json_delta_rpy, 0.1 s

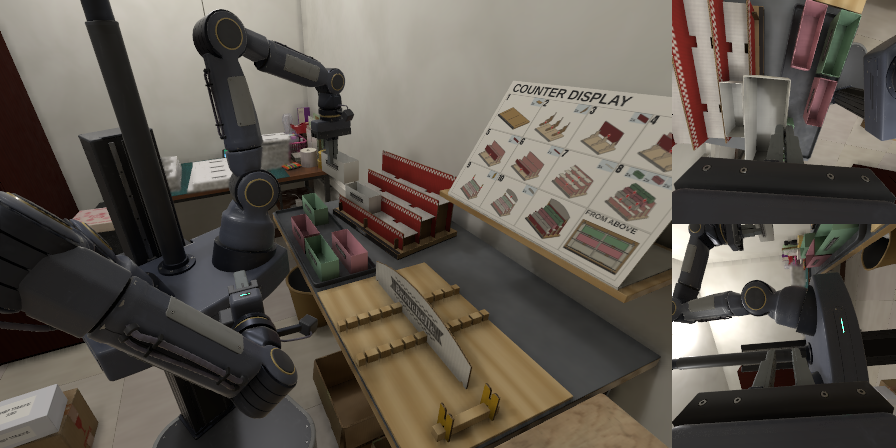R 278 2 191, -89 45 0, 0 0 -100, 22. L 61 495 262, 0 0 -100, -33 -95 0, 2. Base. Camera 759 -250 585, -60 64 -47, 74 67 -4

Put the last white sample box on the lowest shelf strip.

{"right": {"position": {"x": 0.4, "y": 0.0, "z": -0.1}}, "left": {"position": {"x": 22.9, "y": 6.9, "z": -0.7}, "grip": 0.00}}
